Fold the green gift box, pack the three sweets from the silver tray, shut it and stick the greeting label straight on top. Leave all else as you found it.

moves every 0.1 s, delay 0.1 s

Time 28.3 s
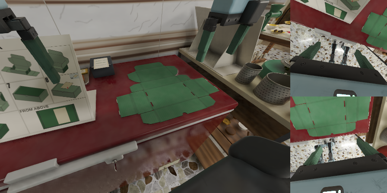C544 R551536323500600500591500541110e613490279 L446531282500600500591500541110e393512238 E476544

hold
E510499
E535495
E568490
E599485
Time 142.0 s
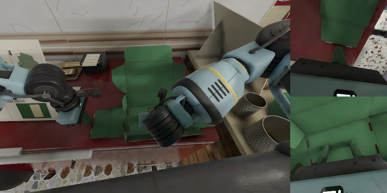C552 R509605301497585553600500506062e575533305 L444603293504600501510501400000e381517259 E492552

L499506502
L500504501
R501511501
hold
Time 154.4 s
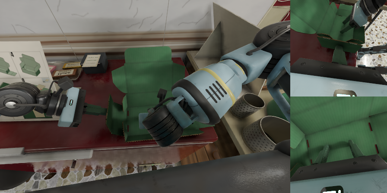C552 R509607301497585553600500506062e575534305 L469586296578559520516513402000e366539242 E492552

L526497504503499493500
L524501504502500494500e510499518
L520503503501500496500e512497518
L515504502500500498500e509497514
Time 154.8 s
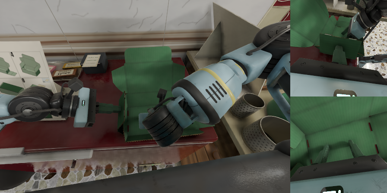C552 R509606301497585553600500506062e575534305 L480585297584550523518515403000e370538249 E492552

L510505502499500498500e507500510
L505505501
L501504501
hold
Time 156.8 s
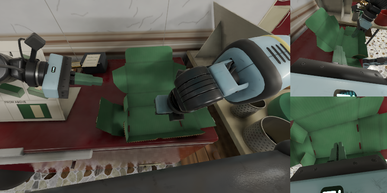C552 R521591299483595526598515512000e606528293 L466562309584546528521520404000e365538240 E492552

R532488494488498508500
R535493493488498508500
R536497493488498507500
R535497493488498507500
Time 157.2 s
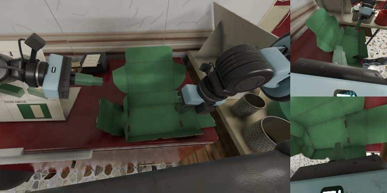C552 R536587296471595508595529511000e628533276 L466563309584546528521520404000e365538240 E492552

R532497493490498506500
R525497495493499504500
R517497497495499503500
R508499499 L499500501
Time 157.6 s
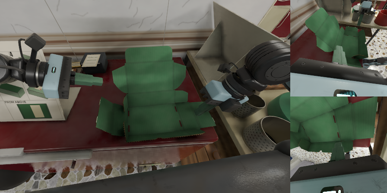C552 R547585293463593497592537509000e637537263 L466563309584546528521520404000e365538240 E492552

R502500500499500500500
hold
hold
hold
hold
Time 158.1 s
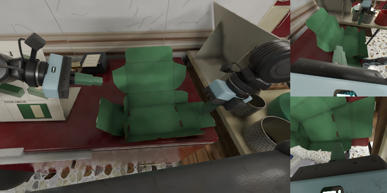C552 R548585293463593496592537509000e638537263 L466563309584546528521520404000e365538240 E492552

L500500499
hold
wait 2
B496502500
B485508500
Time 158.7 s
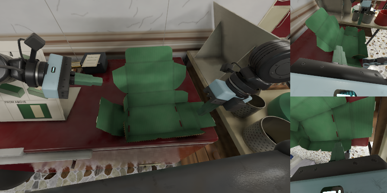C552 R548585293463593496592537509000e638537262 L466563309584546528521520404000e365538239 E492552

B472516500
B464521500
B464521500
B473516500
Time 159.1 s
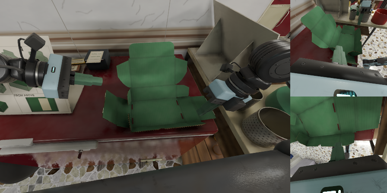C552 R548585294463593496592537509000e637537261 L466562309585546528521520404000e364538238 E492552

B488508500
R502502504499500500500 L502502504
hold
hold
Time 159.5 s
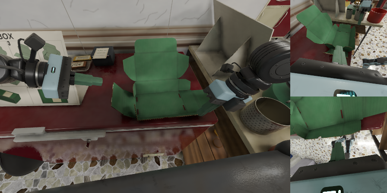C552 R548585293463593495593537509000e638537263 L466563309584546528521520404000e365538240 E492552

hold
hold
hold
hold
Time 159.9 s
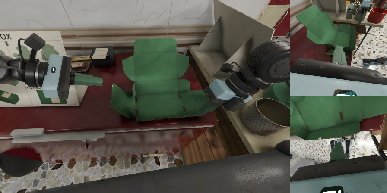C552 R548585293463593495592537509000e638537263 L466563309584546528521520404000e365538240 E492552

hold
hold
hold
L501499500500500499500
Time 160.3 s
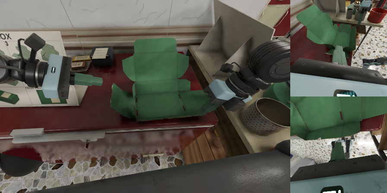C552 R548585293463593495592537509000e638537263 L466563309584546528521520404000e365538240 E492552

L504496500499500498500
L506493500499500496500
L508490500499500494500e501498502
L510488500498500493500e502497504
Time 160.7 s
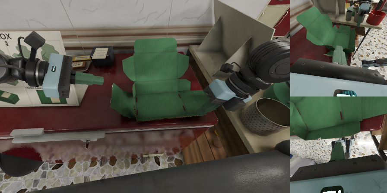C552 R548585293463593495592537509000e638537263 L468561309586542527522518404000e365538241 E492552

L512486500498499491500e503497505
L513484501497498490500e503498505
L513480502496498489500e503498506
L514480504495497488500e504497507
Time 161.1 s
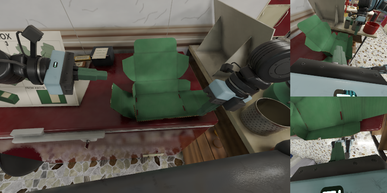C552 R548586294463593495592537509000e638537263 L473554309591531528525511404000e366537243 E492552

L514480506495496487500e504499508
L513477507494495486500e505497508
L512481508492495487500e504497508
L511479511492493487500e506495509
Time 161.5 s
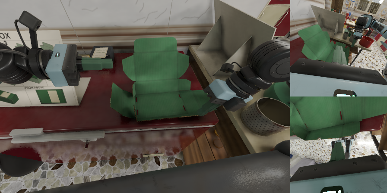C552 R548585293463593495592537509000e638537263 L479544312594515531532496405000e368534246 E492552

L509485514491492488500e505497509
L508486515490491489500e505497509
L506492516488490490500e506498510
L506495516487490492500
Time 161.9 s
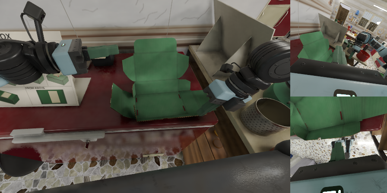C552 R548585293463593495592537509000e638536263 L483538318591505541541476412000e371533250 E492552

L505500517486489494500
L504506516484489495500
L503511514483489497500e507496509
L503515511483490500500e508496509
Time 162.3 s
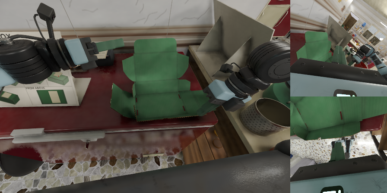C552 R548586293463593495592537509000e638537263 L485539325584508554551454428000e374531255 E492552

L503520508483491502500e507495508
L503523505482491503500e507494508
L503526501481492504500e508494508
L502526497482494505500e508493507
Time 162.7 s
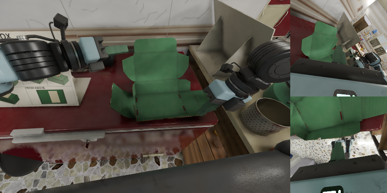C552 R548586294463593495592537509000e638537263 L486548328575526561562439450000e378529259 E492552

L502528493482495506500e508494507
L502525489483497507500e509493507
L501526487483498508500e507494506
L501525485484498507500e507495506
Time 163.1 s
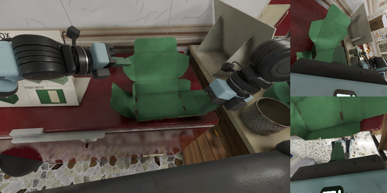C552 R548585293463593495592537509000e638537263 L487559324568549555570435471000e381525261 E492552

L501522484485499507500e506495505
L501520483486500507500
L500517483488501506500
L500513484490501505500
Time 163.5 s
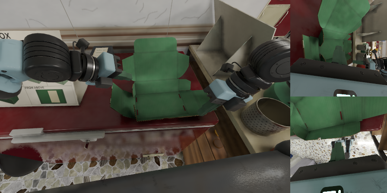C552 R548585293463593495592537509000e638536263 L487568317561566544577438486000e384523263 E492552

L500512486491501505500
L500509488492501504500
L500506491494501503500
L500503494496501502500
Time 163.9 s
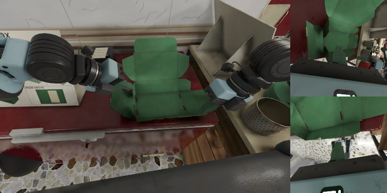C552 R548585293463593495592537509000e638537263 L487573311557575533581442493000e385523264 E492552

L500502497
hold
L500500500
hold
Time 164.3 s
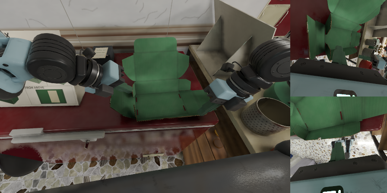C552 R548585293463593495592537509000e638537263 L487574310556577531582443494000e385523264 E492552

hold
L503502501499499503514
L507505502497499506510
L512508504495499510500
L515510505493498513507
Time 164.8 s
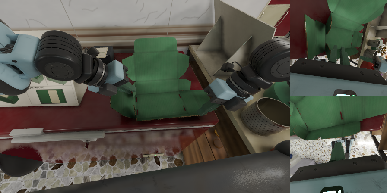C552 R548585293463593495593537509000e638537263 L490575311549582529586450497010e392520269 E492552

L516511505492498515500
L515511505493499515507
L515512506493499514500e543489517
L515513506493498514513e545493516
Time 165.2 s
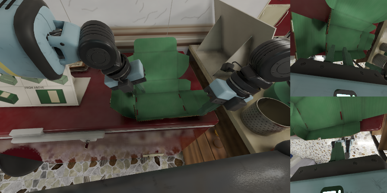C552 R548585293463593495593537509000e638537263 L497581314529594519595470504025e410516277 E492552

L514519506493498515500e544501515
R501501500 L511526505493498515512e543508514
R504502499501500501500 L509529504493498514500e542511512
R509504497503501502500 L507529503494499513500e538512509
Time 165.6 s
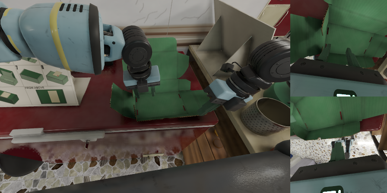C552 R549585293463593496592537509000e638537262 L502591316507599509599492509049e429518283 E492552

R514508495504501504500 L505528502496499508500
R517512494505501505500 L503525502499500503500
R514515495 L500522502
R509517497502500502500 L500519501
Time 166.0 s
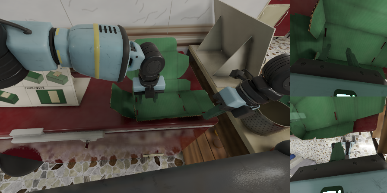C552 R555590291458591502590542510000e644540250 L504602317499600505600500509049e436524286 E492552

R506520500 L500513500
R504520501 L500508500
R502514501 L500505500
R501508501 L500504499
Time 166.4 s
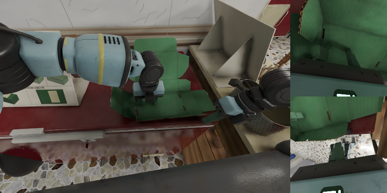C552 R557598291457590503590543511000e645542247 L504607317499600506600500509049e436527286 E492552

R501504500 L500504499
L500505499
L501506499
L501507499
hold
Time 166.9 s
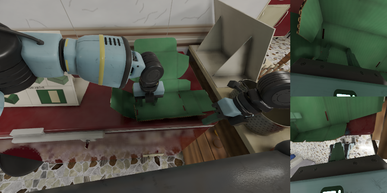C552 R557599291457590503590543510000e645542247 L504607317499600506600500509049e436527287 E492552

hold
hold
hold
R500500502
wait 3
R501501504 L501508499
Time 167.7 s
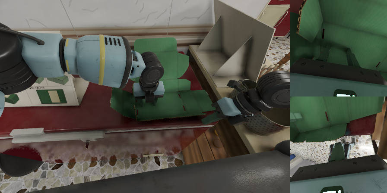C552 R557599291457590503590543510000e645542248 L504607317499600506600500509049e436527287 E492552

R502502508 L501509499
R502502511 L501510499
R501501514
R501500515 L501511499
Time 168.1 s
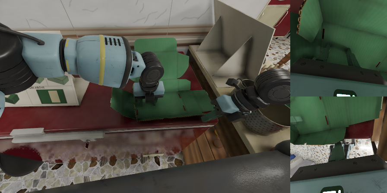C552 R558599296457590503590543510000e644542250 L504607317499600506600500509049e436527287 E492552

R501499514
R500497514
R498495513
R496494513
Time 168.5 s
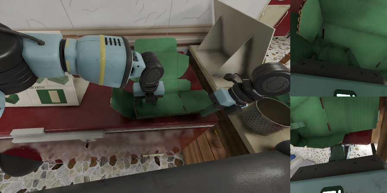C552 R557598301457590503590543510000e642542254 L504607317499600506600500509049e437527287 E492552

R495494511
R493494511e495494512
R492495510
R491496510497500501500
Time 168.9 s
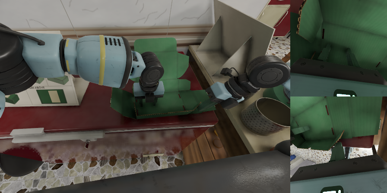C552 R554596306457590503590542510000e640540259 L504607317499600506600500509049e437528287 E492552

R491497509495500501500
R490498509495499502500
R490500508494498502500
R489501506494499502500
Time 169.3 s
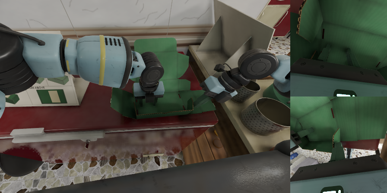C552 R550595309455589494589545508000e636540266 L504607317499600506600500509049e437528287 E492552

R487501505494499502500
R487502504494499503500
R487503503494499503500
R488504501495499502500
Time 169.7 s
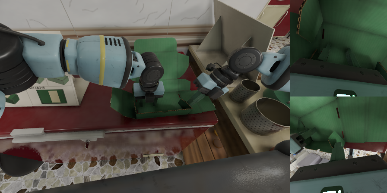C552 R545595310452587485587549505000e632541272 L504607317499600506600500509049e436528287 E492552

R489504499496499501500
R490504498
R492503498
R493503497
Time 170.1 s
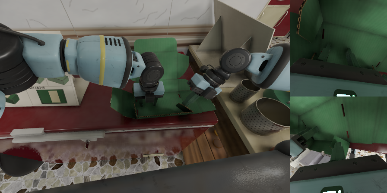C552 R540597309452586482587550504000e630541275 L504607317499600506600500509049e437528287 E492552

R493503496
R493504496
R494504496
R495504495
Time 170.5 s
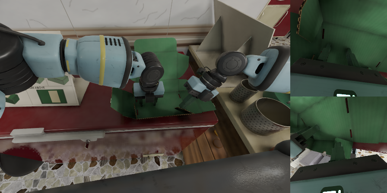C552 R537598307452586482587550504000e629542276 L504607317499600506600500509049e437528287 E492552

R496504495
R497504495
R497504495
R498504496
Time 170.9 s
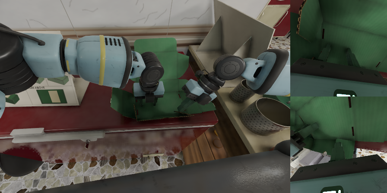C552 R536599304452586482587550504000e629542277 L504607317499600506600500509049e437528287 E492552

R499503498
hold
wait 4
R500502501
hold
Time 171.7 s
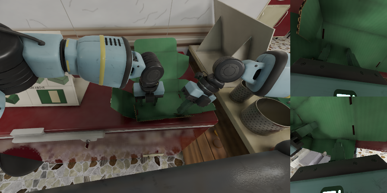C552 R536600304452586482587550504000e629543276 L504607317499600506600500509049e437528287 E492552

hold
hold
R502499504
R506497508
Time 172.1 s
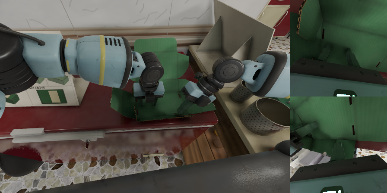C552 R536600304452586482587550504000e629543277 L504607317499600506600500509049e437528287 E492552

R510494512e503495497
R515492515e503494496
R522491516503500499500e508495490
R528490518507501498500e512495485
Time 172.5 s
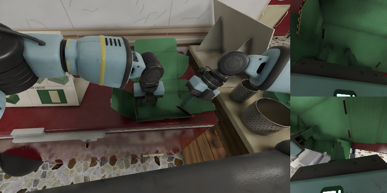C552 R542597310452586484587549505000e631541274 L504607317499600506600500509049e437528287 E492552

R529489525509502496500 Le502504501
R526488534510502495500
R520489543511502496500
R516493548511503496500
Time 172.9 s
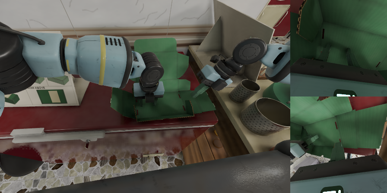C552 R553591324457590498590543510000e633538272 L504607317499600506600500509049e437527287 E492552

R512497551508502496500
R508500551506501497500
R503506546504501498500
R500511540503501499500
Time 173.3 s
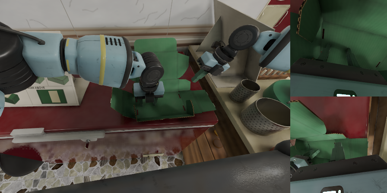C552 R557591345461592508592538511000e626538280 L504607317499600506600500509049e437527287 E492552

R494517528
R490520516e487504512
R490519503
R492514495
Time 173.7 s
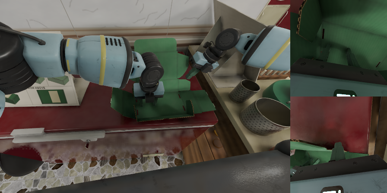C552 R554599352461592509592538512000e620541285 L504608317499600506600500509049e437527287 E492552

R497509489
R500502487
R500501485
R499500487
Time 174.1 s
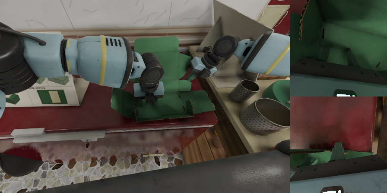C552 R553600347461592510592538512000e623542283 L504608318499600506600500509049e437527287 E492552

R499498488
R499496489
R498495490
R496494490
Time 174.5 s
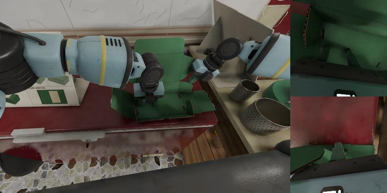C552 R552599341461592510592538512000e626541280 L504608317499600506600500509049e437527287 E492552

R495494490
R495495490500500500500
R494496490502500501500
R492497490504501502500
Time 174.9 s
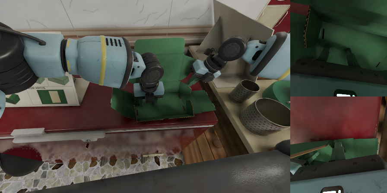C552 R550596337461591511592538512000e627540278 L504608317499600506600500509049e437527287 E492552

R491499492505501502500
R491500492505501502500e504497495
R490501493505501502500
R489501494506501503500
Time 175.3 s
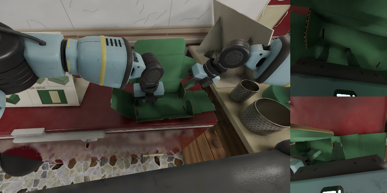C552 R546596333459589520591539514000e629540276 L504608318499600506600500509049e437527287 E492552

R489503495505501503500
R488504496505501502500
R487504498505500502500
R488504500504500502500
